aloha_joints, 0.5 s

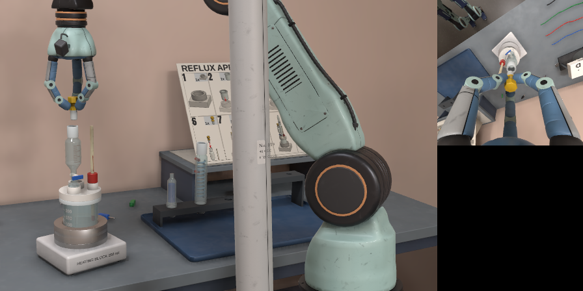R joints -38 24 63 -5 88 5, 439 322 1216, 0 -1 -100, 84 55 0, 11, tips 0 -13 145, 11 7 145, -11 7 145. Torso joints 289. Base. Camera -776 640 1403, 86 -46 -21, -46 -89 3
[-0.661, 0.412, 1.103, -0.081, 1.534, 0.081, 0.07, 0.000, -0.013, 0.145, 0.011, 0.007, 0.145, -0.011, 0.007, 0.145, 0.289, 0.000, 0.000, 0.000]

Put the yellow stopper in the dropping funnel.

[-0.665, 0.419, 1.103, -0.079, 1.525, 0.086, 0.00, 0.000, -0.007, 0.142, 0.004, 0.004, 0.141, -0.002, 0.002, 0.140, 0.289, 0.000, 0.000, 0.000]
